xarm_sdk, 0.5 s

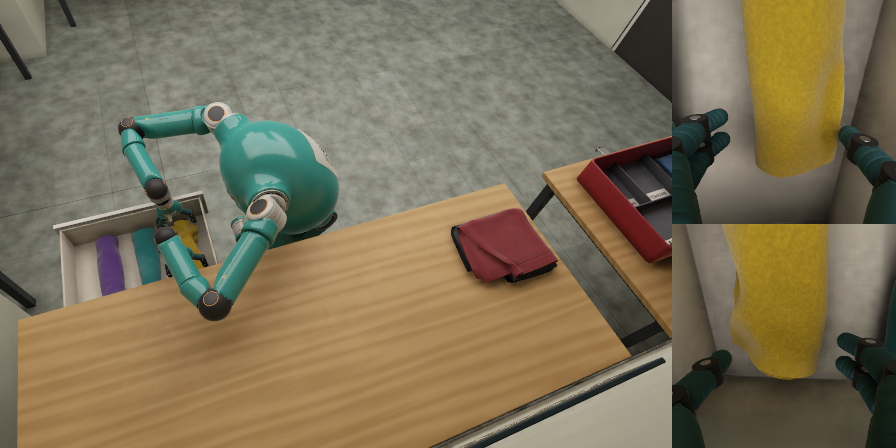R 373 -40 698, -11 1 -99, 99 -8 -11, 95, tips 0 -57 146, 12 55 147, -12 56 147. L 391 164 698, -11 1 -99, -99 9 11, 99, tips 0 59 146, 12 -58 147, -12 -58 147. Base. Camera 336 993 2130, -31 -46 -83, -89 44 8
right.set_servo_cartesian([372.8, -39.6, 697.7, -173.9, -0.1, 85.2])
right.set_gripper_position(641)
right.move_thumb(0.0, -56.7, 145.7)
right.move_index(11.5, 55.3, 146.9)
right.move_middle(-11.5, 55.6, 146.6)
left.set_servo_cartesian([391.0, 163.8, 698.3, 173.9, 0.1, -95.0])
left.set_gripper_position(669)
left.move_thumb(0.0, 58.7, 145.7)
left.move_index(11.5, -57.6, 146.7)
left.move_middle(-11.5, -57.7, 146.6)
base.move(0.0, 0.0, 0.0)

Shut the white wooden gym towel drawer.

right.set_servo_cartesian([377.9, -40.7, 746.6, -178.2, -0.2, 85.4])
right.set_gripper_position(644)
right.move_thumb(0.0, -56.4, 145.8)
right.move_index(11.5, 55.3, 147.0)
right.move_middle(-11.5, 55.4, 147.3)
left.set_servo_cartesian([394.5, 162.6, 746.1, 178.3, 0.2, -94.9])
left.set_gripper_position(676)
left.move_thumb(0.0, 58.9, 145.8)
left.move_index(11.5, -58.0, 146.6)
left.move_middle(-11.5, -57.8, 146.6)
base.move(-0.2, 0.1, 0.0)
